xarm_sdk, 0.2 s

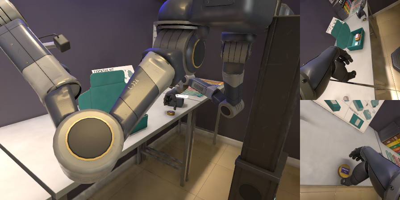R 498 -386 945, 2 0 -100, 98 -22 2, 78, tips 15 0 125, 21 93 126, 4 93 125, -12 93 122, -28 95 107. L 349 387 1191, 5 -8 -100, -53 84 -9, 29, tips 15 -25 124, 21 -69 126, 4 -69 125, -12 -70 121, -27 -72 109. Base. Camera -174 609 1368, 62 -72 -31, -75 -66 4
right.set_servo_cartesian([497.9, -385.7, 945.1, 178.7, -0.1, 77.3])
right.set_gripper_position(686)
right.move_thumb(14.8, 0.4, 124.6)
right.move_index(20.9, 92.7, 125.8)
right.move_middle(4.2, 93.1, 125.3)
right.move_ring(-12.4, 93.4, 122.0)
right.move_little(-28.0, 94.9, 107.0)
left.set_servo_cartesian([348.8, 386.9, 1190.9, -174.9, 0.0, -148.0])
left.set_gripper_position(260)
left.move_thumb(14.9, -24.7, 124.1)
left.move_index(21.0, -69.3, 125.7)
left.move_middle(4.3, -68.9, 125.2)
left.move_ring(-12.2, -69.7, 121.5)
left.move_little(-27.3, -72.2, 109.0)
base.move(0.0, 0.0, 0.0)

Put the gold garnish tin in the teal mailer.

right.set_servo_cartesian([495.9, -397.8, 940.6, 178.6, 0.1, 77.3])
right.move_thumb(14.8, 0.3, 124.6)
right.move_index(20.8, 92.3, 125.7)
right.move_middle(4.5, 92.5, 125.3)
right.move_ring(-12.4, 92.8, 122.0)
right.move_little(-28.0, 95.2, 107.4)
left.set_servo_cartesian([348.8, 386.6, 1191.0, -174.9, 0.0, -148.0])
left.set_gripper_position(263)
left.move_thumb(15.0, -24.4, 124.2)
left.move_index(21.0, -69.4, 125.7)
left.move_middle(4.2, -69.0, 125.2)
left.move_little(-27.5, -72.8, 109.0)
base.move(0.1, -0.1, 0.0)
